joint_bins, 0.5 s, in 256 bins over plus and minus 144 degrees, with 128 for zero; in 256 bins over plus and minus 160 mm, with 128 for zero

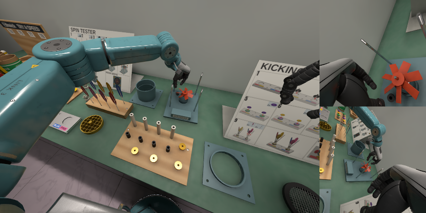R joints 116 74 -59 128 107 -84 19, 419 -245 258, 0 0 -100, 76 65 0, 30, tips 15 25 124, 21 69 125, 4 70 125. L joints 111 15 -95 71 82 -56 17, 667 11 86, 2 9 -100, -74 67 5, 13, tips 15 -27 124, 15 -67 125, 6 -44 74. Torso joints 157. Base. Head 12 49. Camera 214 16 425, 64 13 -76, 21 -98 0

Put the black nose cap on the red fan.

128 128 128 128 128 128 128 80 128 128 128 128 128 128 128 128 128 126 128 127 129 126 130 129 35 128 128 128 128 128 128 128 128 128 128 128 128 128 128 128
